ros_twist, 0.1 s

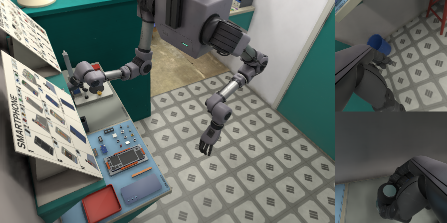R 565 -280 966, 38 33 -87, 66 -75 0, 36, tips 15 19 124, 23 70 126, 5 71 125, -12 41 58, -27 39 53. L 84 305 826, -33 10 -94, -94 8 34, 96, tips 15 12 123, 26 -105 124, 5 -106 125, -16 -106 122, -40 -102 103. Base. Camera 794 648 1857, -50 -46 -73, -72 69 5

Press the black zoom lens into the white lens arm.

right_twist: {linear: {x: -0.210, y: -0.076, z: 0.076}, angular: {x: 0.08, y: -0.07, z: -0.68}}
right_gripper: {position: 0.021}
right_thumb: {thumb_x: 0.000, thumb_y: 0.000, thumb_z: 0.000}
right_index: {index_x: 0.000, index_y: 0.000, index_z: 0.000}
right_middle: {middle_x: 0.000, middle_y: 0.000, middle_z: 0.000}
right_ring: {ring_x: -0.002, ring_y: 0.010, ring_z: -0.020}
right_little: {little_x: -0.002, little_y: 0.008, little_z: -0.013}
left_twist: {linear: {x: 0.000, y: 0.000, z: 0.000}, angular: {x: 0.00, y: 0.00, z: 0.00}}
left_gripper: {position: 0.096}
left_thumb: {thumb_x: 0.000, thumb_y: 0.000, thumb_z: 0.000}
left_index: {index_x: 0.000, index_y: 0.000, index_z: 0.000}
left_middle: {middle_x: 0.000, middle_y: 0.000, middle_z: 0.000}
left_ring: {ring_x: 0.000, ring_y: 0.000, ring_z: 0.000}
left_little: {little_x: 0.000, little_y: 0.000, little_z: 0.000}
cmd_vel: {linear: {x: 0.000, y: 0.000}, angular: {z: 0.00}}
